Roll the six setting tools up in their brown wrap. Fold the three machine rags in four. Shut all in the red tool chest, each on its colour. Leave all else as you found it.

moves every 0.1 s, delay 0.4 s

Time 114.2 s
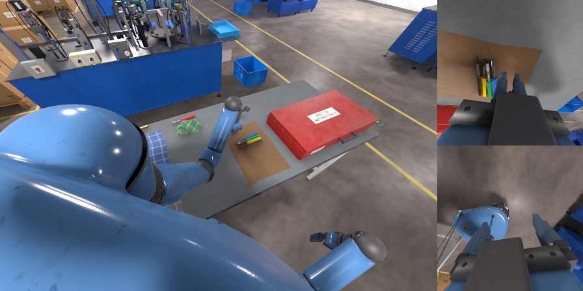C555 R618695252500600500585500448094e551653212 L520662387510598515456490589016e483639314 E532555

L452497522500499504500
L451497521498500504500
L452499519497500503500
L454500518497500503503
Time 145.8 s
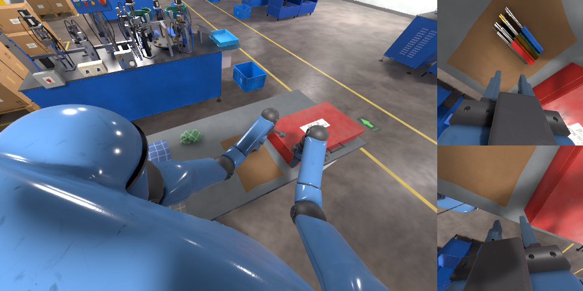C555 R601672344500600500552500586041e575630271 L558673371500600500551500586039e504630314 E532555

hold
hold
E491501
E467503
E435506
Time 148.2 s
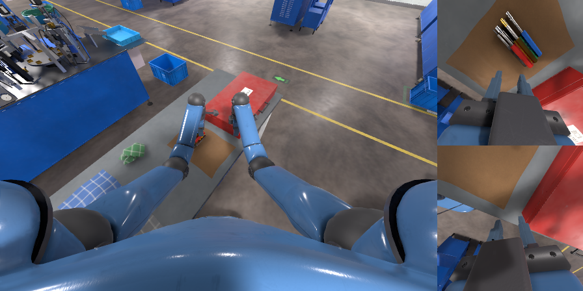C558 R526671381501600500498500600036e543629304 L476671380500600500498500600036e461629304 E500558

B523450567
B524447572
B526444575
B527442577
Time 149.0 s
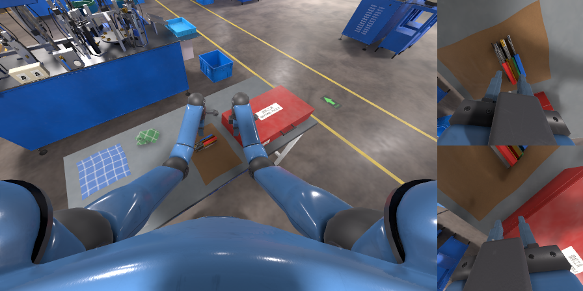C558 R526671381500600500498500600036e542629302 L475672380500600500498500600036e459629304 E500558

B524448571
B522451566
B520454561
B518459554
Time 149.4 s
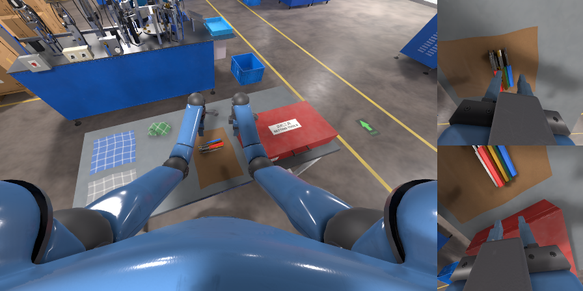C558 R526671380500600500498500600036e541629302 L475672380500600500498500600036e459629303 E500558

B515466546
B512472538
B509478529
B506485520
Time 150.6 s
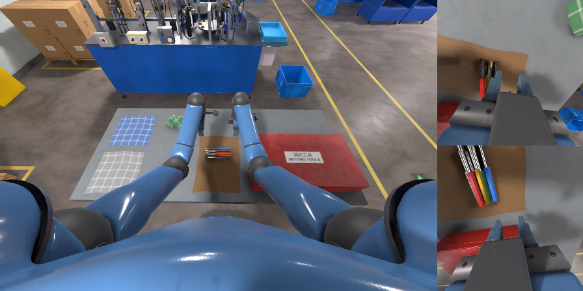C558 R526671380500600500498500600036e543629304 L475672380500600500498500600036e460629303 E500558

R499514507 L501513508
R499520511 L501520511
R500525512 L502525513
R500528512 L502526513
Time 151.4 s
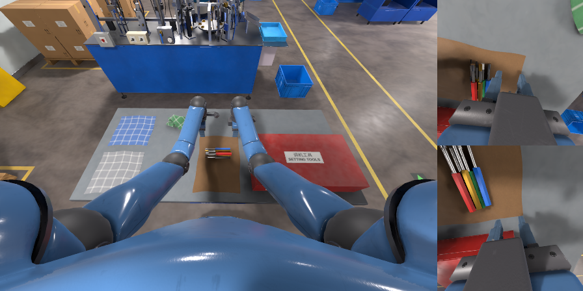C558 R526682385501600500498501600036e543627307 L476682385500600500498500600036e461626307 E500558

R500523505501501500500 L501522506501501500500
R501518503 L501517504
R501511501 L501513502
R500505500
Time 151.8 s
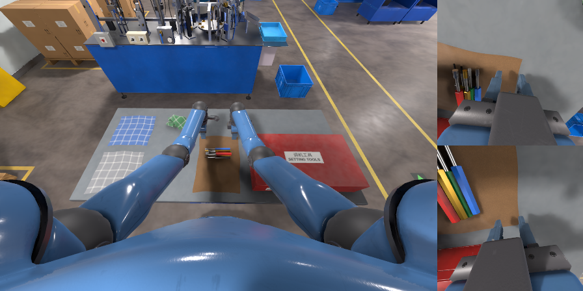C558 R526694389500600499498501600036e542622312 L476694390500600500498500600036e462620312 E500558

L500501499
hold
R500500500 L500500500
hold
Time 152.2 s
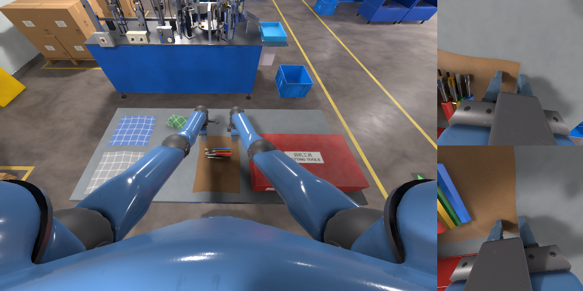C558 R526702390500600500499500600036e541617316 L476701391500600500499500600036e463613318 E500558

hold
hold
hold
R500499499
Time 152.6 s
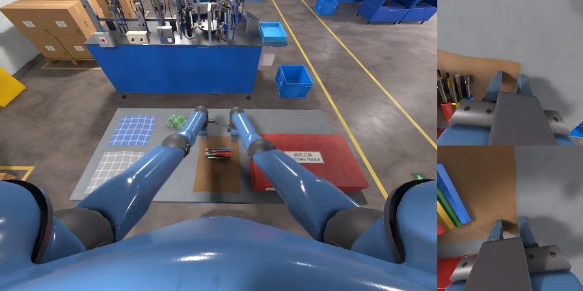C558 R526702390500600500499500600036e541616316 L477701391500600500499500600036e463612318 E500558

R499499499 L499500499
hold
hold
hold
R500500500 L500500500
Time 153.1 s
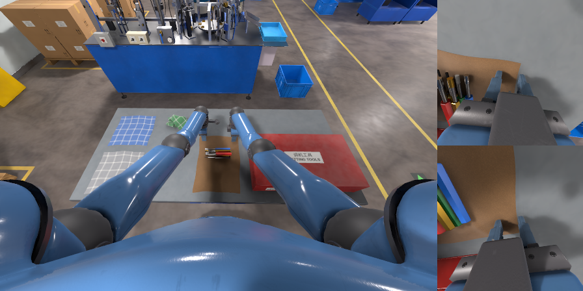C558 R526702390500600500499500600036e541616316 L476701391500600500499500600036e463612318 E500558

R500501500 L500501500
R500503500 L500502500
R500503499 L500503500
R500502500 L500504499
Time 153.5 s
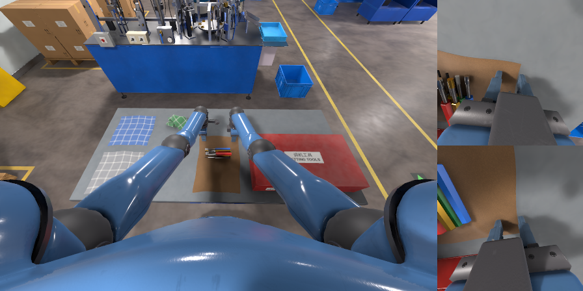C558 R526702390500600500499500600036e541616316 L476701391500600500499500600036e463613318 E500558

R500503500 L500503500
R500504500 L500503499
hold
R500503500
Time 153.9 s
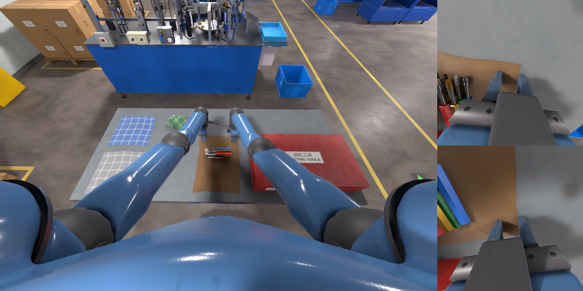C558 R526703390500600500499500600036e541615317 L476703391500600500499500600036e463610319 E500558

hold
L500503499
hold
hold
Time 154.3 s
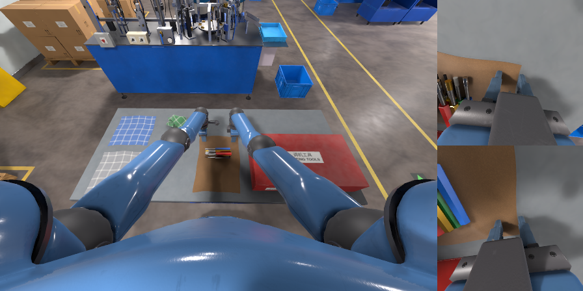C558 R526703391501600500499500600036e540613319 L476703391500600501499499600036e463607322 E500558

R500503500500500500496 L500503499500500499496
hold
hold
hold
hold
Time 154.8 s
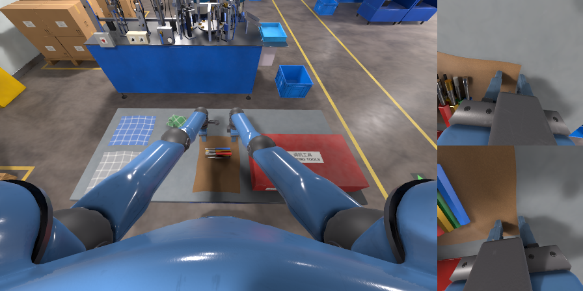C558 R526703391501600500499500600036e540614319 L476703391500600501499499600036e463608322 E500558

hold
R501503500500500500496 L500503499500500500497
hold
hold
hold
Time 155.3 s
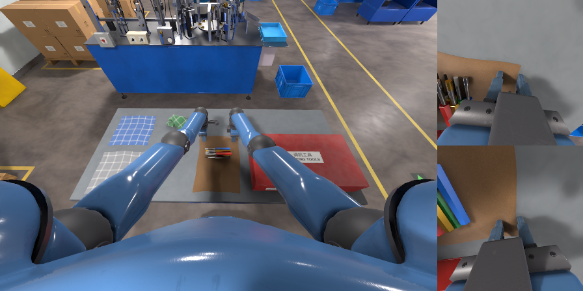C558 R526703391501600500499500600032e540613319 L476703391500600501499499600032e463610320 E500558

hold
hold
hold
hold
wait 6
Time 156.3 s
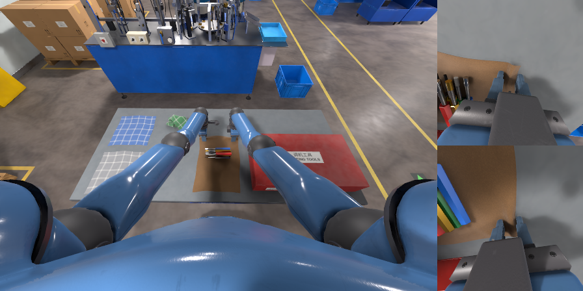C558 R526703391500600500499500600029e541613319 L476703391500600501499499600029e463611320 E500558

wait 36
R500503500500500500497 L500503500499500500496
hold
L500503500500500500500
hold
hold
hold
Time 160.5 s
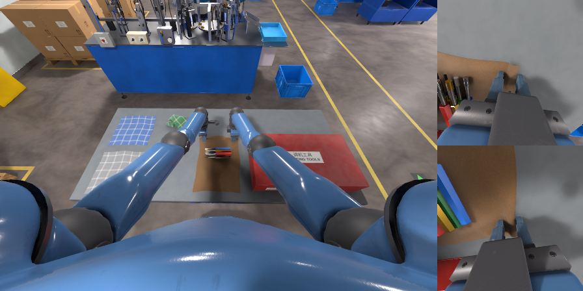C558 R526703391500600500499500600028e540613319 L476703391500600500499500600029e463608322 E500558

hold
hold
hold
hold
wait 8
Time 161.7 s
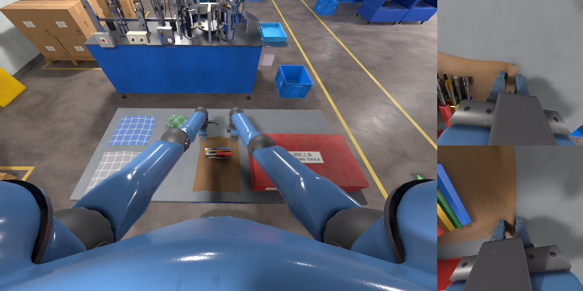C558 R526703391500600500499500600026e540613319 L476703391500600500499500600025e463608322 E500558

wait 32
R501503501500500500496 L500503499500500500496
hold
hold
R500503500
hold
hold
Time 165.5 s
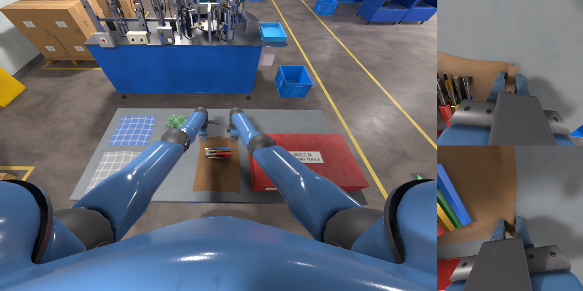C558 R526703391500600499499501600026e540612320 L476703391500600501499499600025e463609321 E500558

R500503500501500500496 L499503500500500500497
hold
L500503500500500500497
hold
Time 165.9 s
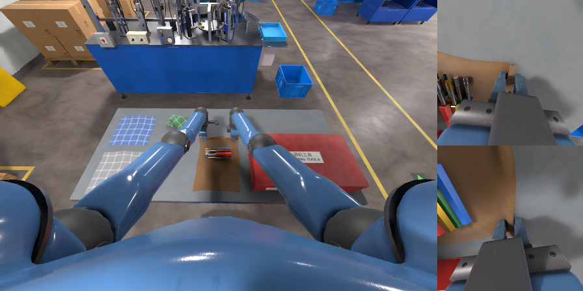C558 R526703391500600499499501600022e540612320 L476703391500600501499499600021e463609321 E500558

hold
R501503500500500500496 L499503500500500500497
hold
hold
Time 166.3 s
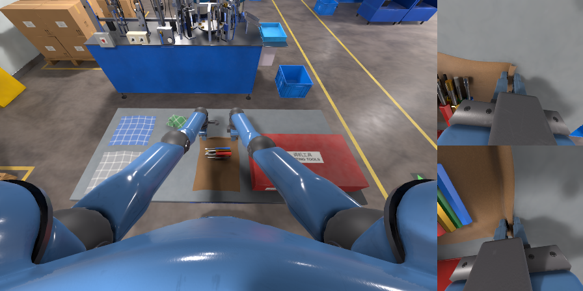C558 R526703391500600500499500600018e540614319 L476703391500600501499499600016e463609321 E500558

R500503500500500500497 L500503500500500500497
hold
hold
hold
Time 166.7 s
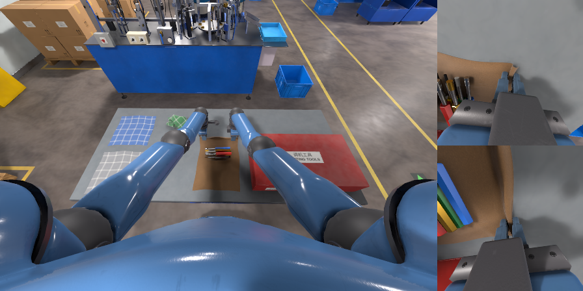C558 R526703391500600500499500600014e541614319 L476703391500600501499499600013e463609321 E500558

hold
hold
hold
hold
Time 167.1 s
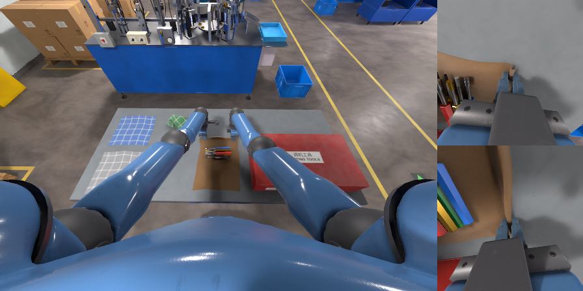C558 R526703391500600500499500600012e540614319 L476703391500600501499499600011e463609321 E500558

hold
hold
hold
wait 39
R501503500500500500497 L499503499500500500497
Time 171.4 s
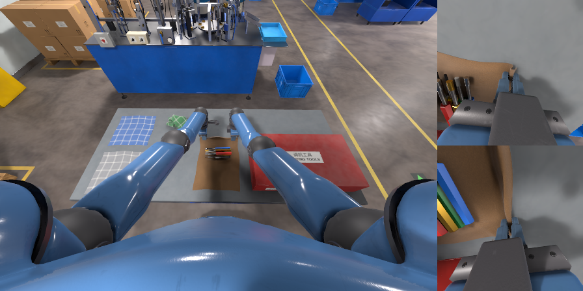C558 R526703391500600500499500600012e540614319 L476703391500600501499499600011e463609321 E500558

hold
hold
hold
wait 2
R500503500500500500497 L500504500499500501497
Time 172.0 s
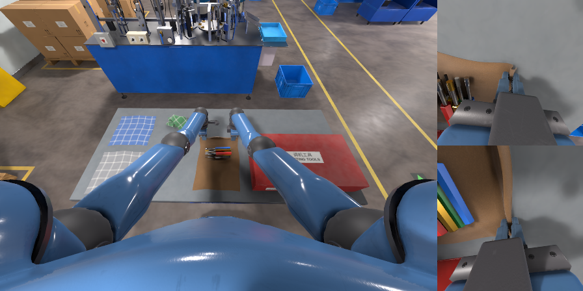C558 R526703391500600500499500600012e541614318 L476703391500600501499499600010e463611320 E500558

R500503500500500500505 Le501491504
R501504500e500498502 L499503499500500500504e499505497
Re500495503 Le499504497
R501504500500500500497 L499504499500500500497e500501501
